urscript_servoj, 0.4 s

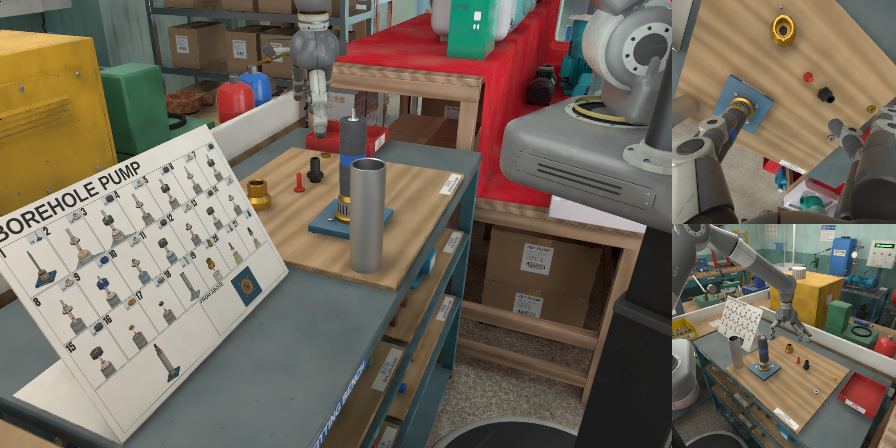R joints -38 37 -33 98 7 60 15, 612 125 216, 1 -2 -100, 81 -58 2, 128, tips 0 -78 176, 30 121 160, 0 73 178, -30 120 161. Torso joints 880. Base. Camera -238 860 546, 65 -60 -47, -68 -73 0
servoj([-0.6710, 0.6442, -0.5821, 1.7167, 0.1200, 1.0531, 0.2664])
rq_move(41)
set_thumb([0.000, -0.078, 0.176])
set_index([0.030, 0.121, 0.160])
set_middle([0.000, 0.073, 0.178])
set_ring([-0.030, 0.120, 0.161])
set_torso([0.880])
set_base([0.000, 0.000, 0.0000])

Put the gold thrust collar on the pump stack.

servoj([-0.3848, 0.8060, -0.4138, 1.5079, 0.0986, 1.0301, -0.2095])
rq_move(88)
set_thumb([0.000, -0.067, 0.176])
set_index([0.030, 0.124, 0.158])
set_middle([0.000, 0.055, 0.178])
set_ring([-0.030, 0.125, 0.156])
